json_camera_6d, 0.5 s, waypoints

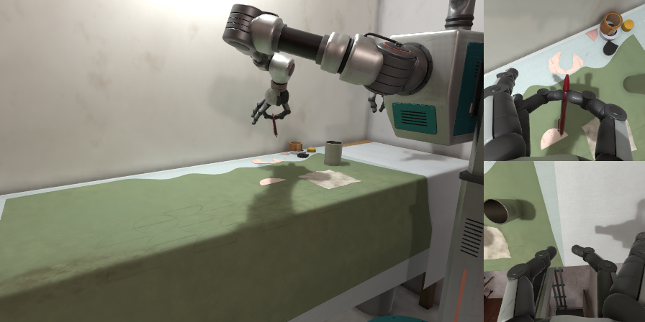R 588 -228 1468, -1 97 25, 85 -13 52, 23, tips 0 -22 145, 23 103 129, 0 19 147, -23 103 129. L 125 -170 1370, -8 71 70, 100 3 8, 3, tips 0 13 129, 23 -78 145, 0 -8 131, -23 -78 145. Base. Camera 382, 1 -97 -25
{"right": {"position": [0.588, -0.228, 1.468], "rotation": [-0.534, -0.215, 0.818, 0.846, -0.128, 0.518], "gripper": 0.023, "thumb": [0.000, -0.022, 0.145], "index": [0.023, 0.103, 0.129], "middle": [0.000, 0.019, 0.147], "ring": [-0.023, 0.103, 0.129]}, "left": {"position": [0.125, -0.170, 1.370], "rotation": [-0.042, -0.708, 0.705, 0.996, 0.026, 0.085], "gripper": 0.003, "thumb": [0.000, 0.013, 0.129], "index": [0.023, -0.078, 0.145], "middle": [0.000, -0.008, 0.131], "ring": [-0.023, -0.078, 0.145]}, "base": [0.000, 0.000, 0.000]}

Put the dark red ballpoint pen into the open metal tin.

{"right": {"position": [0.588, -0.228, 1.468], "rotation": [-0.534, -0.215, 0.818, 0.846, -0.128, 0.518], "gripper": 0.023, "thumb": [0.000, -0.021, 0.144], "index": [0.023, 0.103, 0.129], "middle": [0.000, 0.020, 0.146], "ring": [-0.023, 0.103, 0.129]}, "left": {"position": [0.312, -0.206, 1.426], "rotation": [-0.057, -0.972, 0.228, 0.984, -0.015, 0.179], "gripper": 0.000, "thumb": [0.000, 0.007, 0.126], "index": [0.023, -0.078, 0.145], "middle": [0.000, 0.000, 0.126], "ring": [-0.023, -0.078, 0.145]}, "base": [0.000, 0.000, 0.000]}
